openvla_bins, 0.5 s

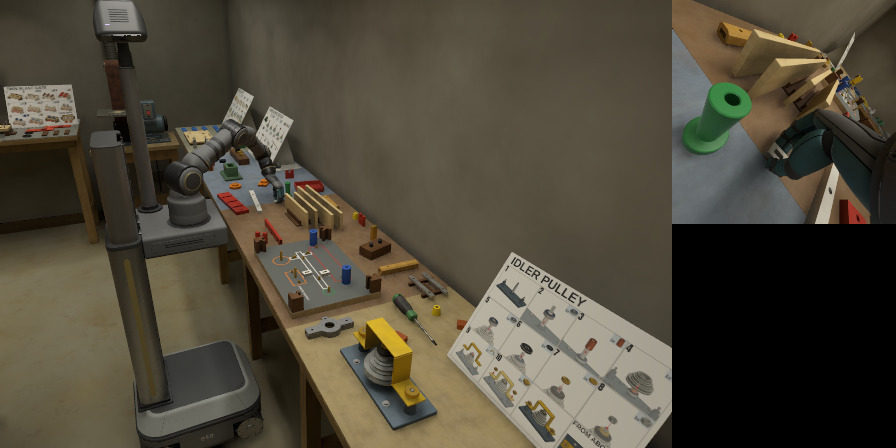R -258 -107 2002, -2 91 42, 59 35 -72, 18, tips 13 24 105, 17 55 105, 4 53 105. Base. Camera 765, 2 -91 -42

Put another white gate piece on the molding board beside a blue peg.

128 128 128 128 128 128 0 128 133 127 128 126 127 128 128 128 128 128 128
